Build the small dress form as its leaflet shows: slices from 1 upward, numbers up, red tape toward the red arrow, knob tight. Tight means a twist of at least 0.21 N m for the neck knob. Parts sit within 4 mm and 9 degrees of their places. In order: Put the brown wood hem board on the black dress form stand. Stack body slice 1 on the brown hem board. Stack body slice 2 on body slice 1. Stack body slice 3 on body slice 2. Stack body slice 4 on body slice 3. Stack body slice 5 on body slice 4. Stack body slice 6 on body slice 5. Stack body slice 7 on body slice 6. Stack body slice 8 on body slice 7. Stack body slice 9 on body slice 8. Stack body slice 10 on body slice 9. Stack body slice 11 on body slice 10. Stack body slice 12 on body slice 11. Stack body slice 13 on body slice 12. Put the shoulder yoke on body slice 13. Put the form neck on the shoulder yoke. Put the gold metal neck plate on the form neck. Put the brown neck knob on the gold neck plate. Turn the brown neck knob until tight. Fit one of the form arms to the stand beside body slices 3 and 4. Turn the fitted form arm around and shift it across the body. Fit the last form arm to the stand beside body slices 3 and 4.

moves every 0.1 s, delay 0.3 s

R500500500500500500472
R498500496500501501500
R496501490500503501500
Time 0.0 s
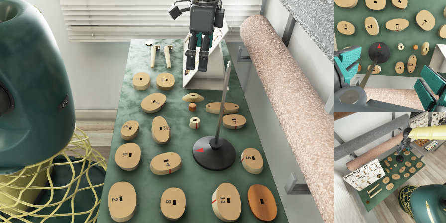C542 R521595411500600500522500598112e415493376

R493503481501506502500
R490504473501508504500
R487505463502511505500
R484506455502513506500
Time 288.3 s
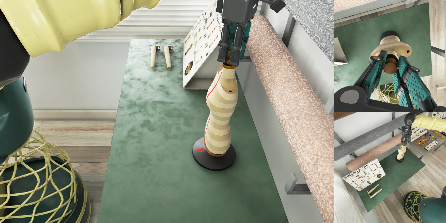C542 R538583396499600500444500417025e445537321

R499499501500539500500
R499499501500539500500
R499499501499540500500
R500499501499540500500
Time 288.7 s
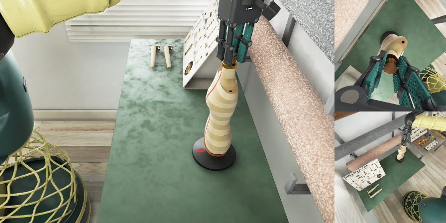C542 R538583396500600501407500463025e441531324

R500499501500540500500
R500499500500540500500
R500499500500540500500
R500499501500531500500
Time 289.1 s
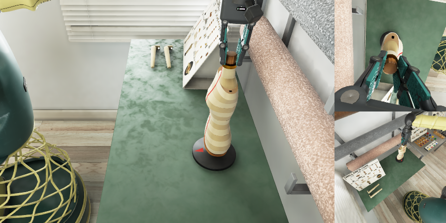C542 R538583396500600501402500521025e437524329

R500499501500515500500
hold
hold
R500500500500500500515
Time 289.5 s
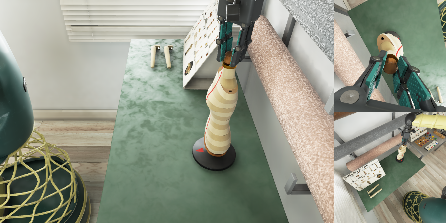C542 R538583396500600501425500566025e434518335

R500500500500500500514
hold
hold
R499499501
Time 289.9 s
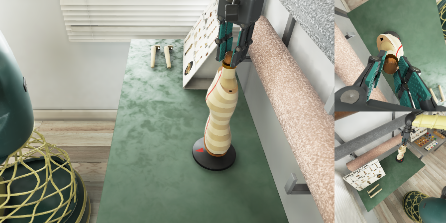C542 R538583395500600501426500567036e433518335

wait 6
R500500500500493500500
R500500500500481500500
R500500500500472500500
R500500501500469500500
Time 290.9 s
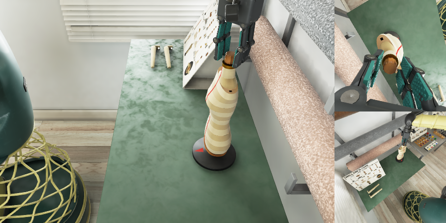C542 R538583396500600501425500566039e433518335

R499500501500469500500
R499500501500469500500
R500499500500469500500
R500500500500469500500
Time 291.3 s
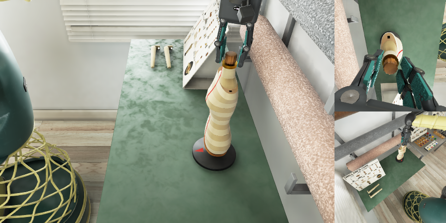C542 R538583396500600501405500530039e436522331

R500500500500470500500
R499500501500470500500
R499499501500469500500
R499500501500469500500
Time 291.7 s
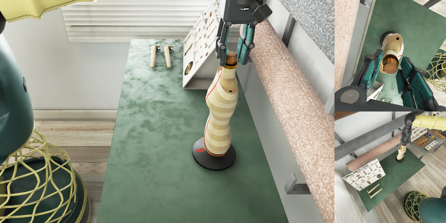C542 R538583396500600501401500484039e439527327

R500500500500469500500
R500500501500469500500
R500500501500469500500
R499500501500469500500
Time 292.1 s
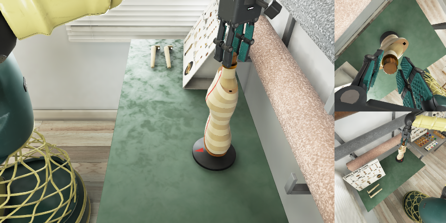C542 R538583396499600500419500442039e442532323

R499499500500470500500
R499499500500470500500
R499500500500469500500
R500500501500469500500
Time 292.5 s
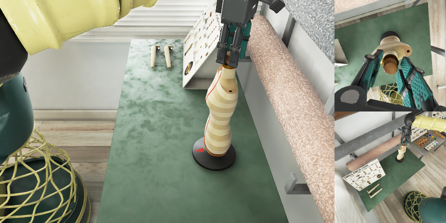C542 R538583396499600500454500411039e444536321

R500500501500469500500
R499499501500469500500
R499500500500469500500
R500499500500469500500
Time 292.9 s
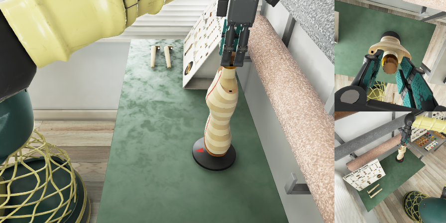C542 R538583396499600500498500400039e446540319

R500500501500469500500
R499500501500470500500
R499500500500470500500
R500499500500476500500
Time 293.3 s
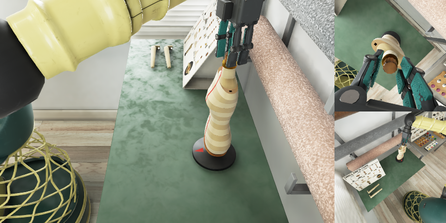C542 R538582395500600500544500410039e448543317

R500499501500488500500
hold
hold
hold
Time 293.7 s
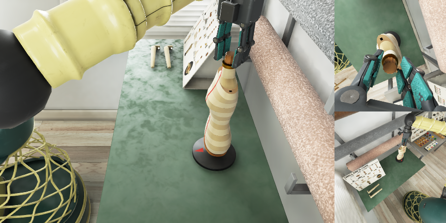C542 R538583395500600500574500433039e450546316

R500500501
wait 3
R499500501499500500461
hold
R500499501500500500500
hold
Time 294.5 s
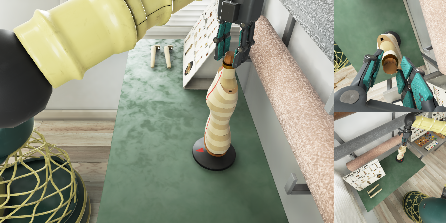C542 R538583396500600500575500433039e450547316

hold
hold
hold
hold
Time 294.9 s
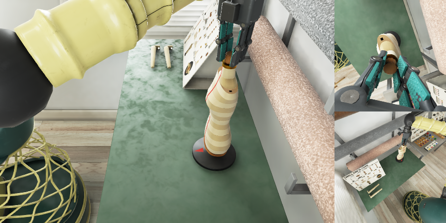C542 R538583396500600499575500433025e450546317

hold
hold
R499499501
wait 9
R499499500
hold
hold
R499499501500509500500
R499499501500525500500
R499499501500536500500
R499499500500539500500
R499499500500540500500
R500499500500540500500
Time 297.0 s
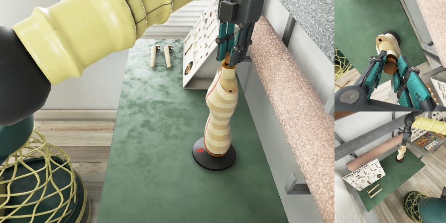C542 R538583396500600499562499422025e450545317

R500499500500540500500
R500499501500540500500
R500499501500540500500
R500499501500540500500
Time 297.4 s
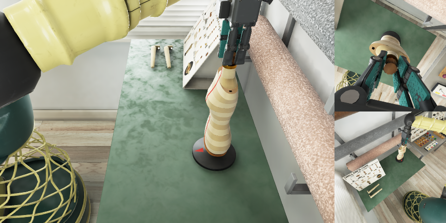C542 R538583396499600500508500400025e447541319

R499499500500540500500
R499499500500540500500
R499499501500540500500
R499499501499540500500
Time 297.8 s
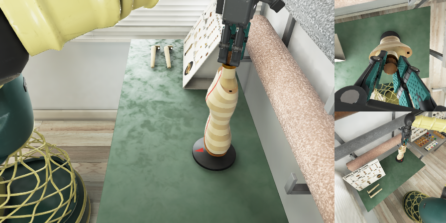C542 R538583396499600500450500413025e444536321

R499499501499540500500
R500499501500539500500
R500499501500539500500
R499499501500540500500
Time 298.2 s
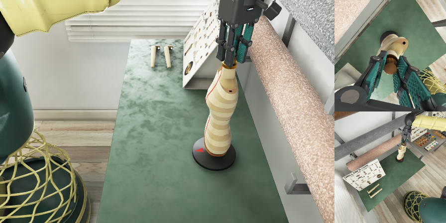C542 R538583396499600501410500457025e441530325

R499499501499540500500
R500499501499540500500
R500499501500540500500
R500499500500531500500
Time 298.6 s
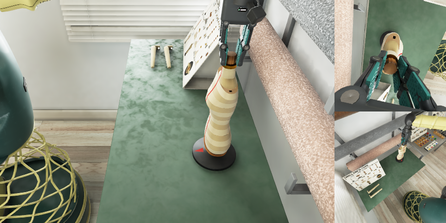C542 R538583395500600501401500515025e437523329

R499499500500515500500
hold
hold
R499499500500500500515
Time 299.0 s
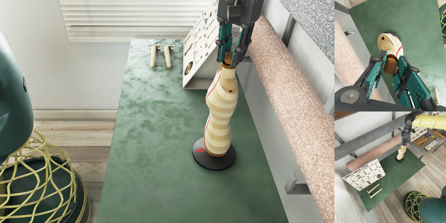C542 R538583395500600501423500564025e433517336

R499499500500500500514
hold
R500500501
hold
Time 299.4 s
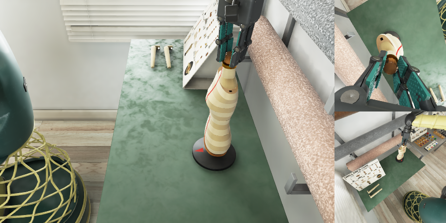C542 R538583395500600501426500567025e433516336

hold
hold
hold
hold
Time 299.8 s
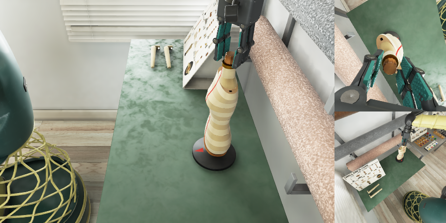C542 R538583395500600501426500567039e433517336

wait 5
R500499500500493500500
R500499500500481500500
R500500500500472500500
R499500501500469500500
R499500501500469500500
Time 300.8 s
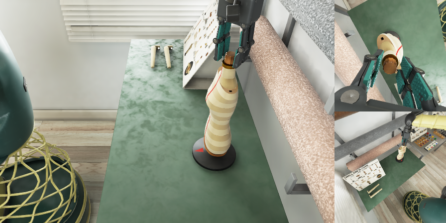C542 R538583395500600501421500561039e433517336

R499500501500469500500
R500500500500469500500
R500500500500469500500
R500500501500469500500
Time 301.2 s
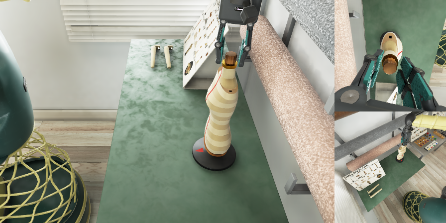C542 R538583396500600501402500519039e436522331

R500500501500470500500
R499500500500470500500
R499499500500469500500
R499500501500469500500
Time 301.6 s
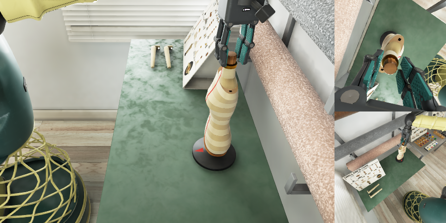C542 R538583396500600501404500473039e439527327

R500500501500469500500
R499499501500469500500
R499499500500469500500
R500500501500469501500
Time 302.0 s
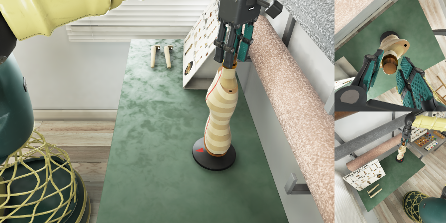C542 R538583396499600500426500433039e442532323

R500500501500470500500
R500500501500470500500
R499500501500469500500
R500500501500469500500
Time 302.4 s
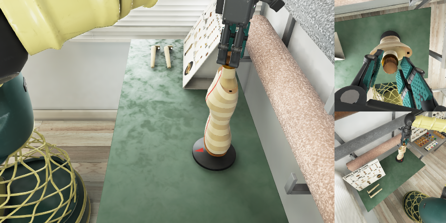C542 R538583396499600500464499407039e445536321

R500500501500469500500
R500499500500469500500
R500499500500469500500
R499499501500469500500
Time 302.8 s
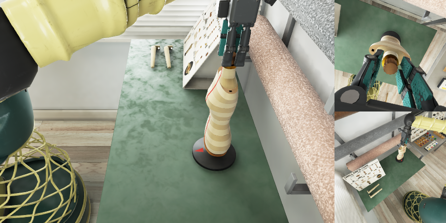C542 R538583396499600500510500400039e447540319

R499500501500470500500
R500500501500470500500
R500500500500476500500
R499500500500488500500
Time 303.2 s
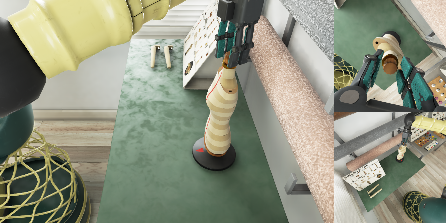C542 R538583396499600499554500416039e449543318

hold
hold
hold
R500499500
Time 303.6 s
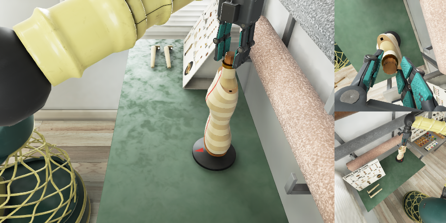C542 R538583396500600499575500434039e450546317

hold
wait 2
R499500501500500500461
hold
hold
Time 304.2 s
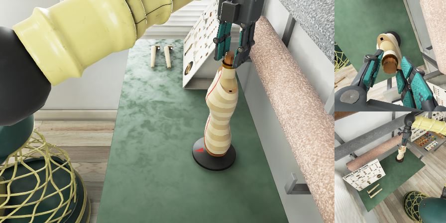C542 R538583395500600499574500433039e450546317

hold
hold
hold
hold
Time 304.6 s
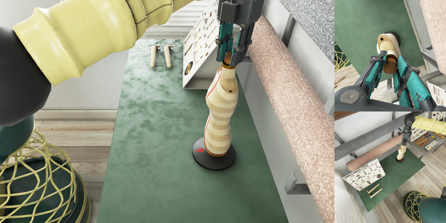C542 R538583396500600499574500433025e450546317

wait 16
R500499500499509500500
R500499500500525500500
R500499500500536500500
R499499500500540500500
R499499501500540500500
R499499501500540500500
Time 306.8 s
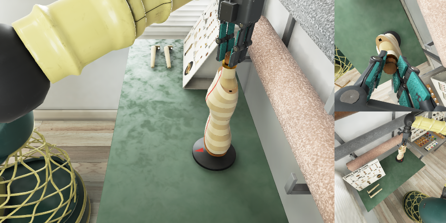C542 R538583396499600499562500422025e449545317

R499499501500540500500
R499499501499540500500
R499499500499540500500
R499499501500540500500
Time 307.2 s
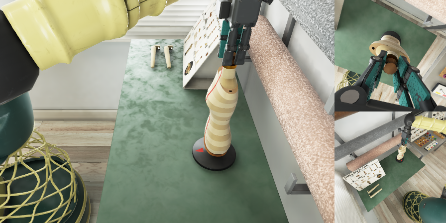C542 R538583396499600500507500400025e447540319

R499499501500540500500
R499499501500539500500
R499499501500539500500
R500499501500540500500
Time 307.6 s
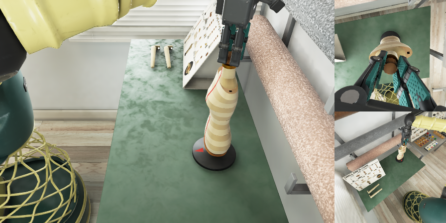C542 R538583396499600501450500414025e444535321

R500499501499540500500
R500499501500540500500
R500499501500540500500
R500499500500540500500
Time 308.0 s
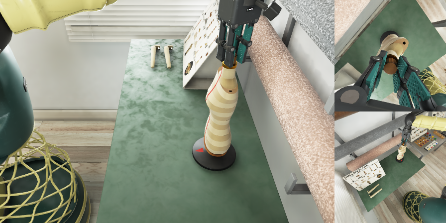C542 R538583396499600501410500456025e440529325

R500499501500540500500
R500499501500540501500
R500499501499540501500
R500499501499531500500
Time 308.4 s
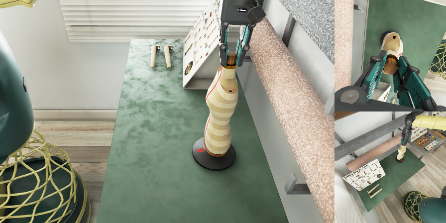C542 R538583395500600501401500515025e436523330

R499499501500515500500
hold
hold
R499499501500500500515
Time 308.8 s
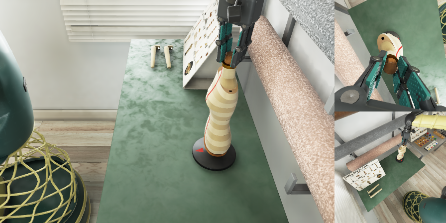C542 R538583396500600501424500565025e432516337

R499499501500500500514
hold
R500500500
hold
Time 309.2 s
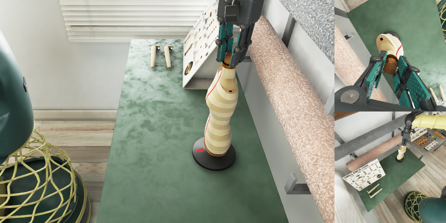C542 R538583396500600501426500567028e432516338

hold
hold
hold
hold
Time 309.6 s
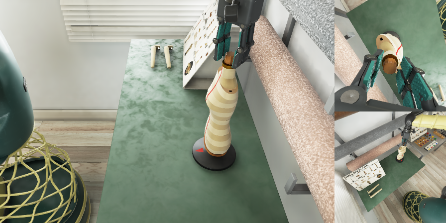C542 R538583396500600501426499567039e432516338

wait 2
R500500500500493500500
R500500500500481500500
R500500500500472500500
R500500500500469500500
R499499501500469500500
R499499501500469500500
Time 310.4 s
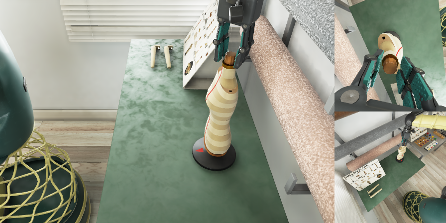C542 R538583395500600501415499552039e433517336

R500500501500469500500
R500500501500469500500
R500500500500469500500
R499500501500469500500
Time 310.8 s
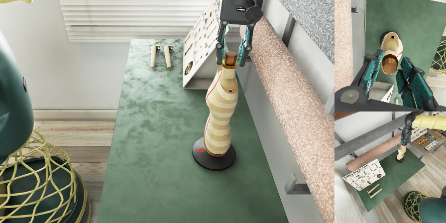C542 R538583396500600501400499508039e436522330

R499500501500470500500
R499500501500470500500
R500499500500469500500
R500500500500469500500
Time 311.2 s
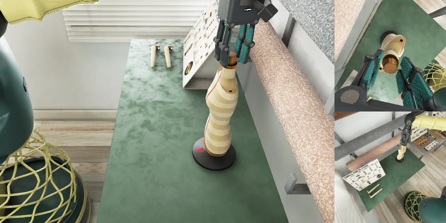C542 R538583396499600501407499462039e439528326

R500500500500469500500
R499499501500469500500
R499499501500469500500
R500500501500470500500
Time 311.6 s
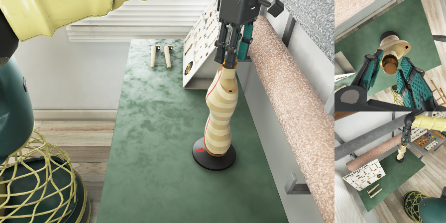C542 R538583396499600500434500425039e442532323

R500500500500470500500
R499500500500469500500
R499500500500469500500
R500499501500469500500
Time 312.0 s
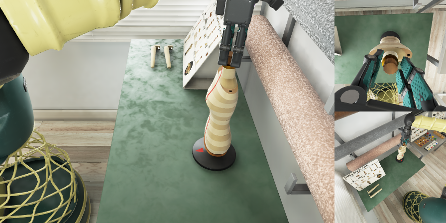C542 R538583396499600500474500403039e445536321

R500500501500469500500
R499500500500469500500
R499500500500469500500
R500499501500470500500
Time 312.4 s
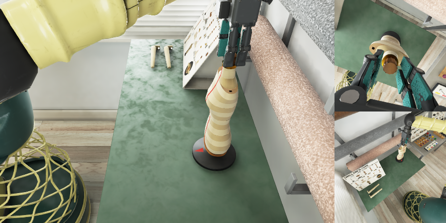C542 R538583396499600499521500402039e447540319

R500499501500470500500
R500500500500476500500
R499500500500488500500
hold
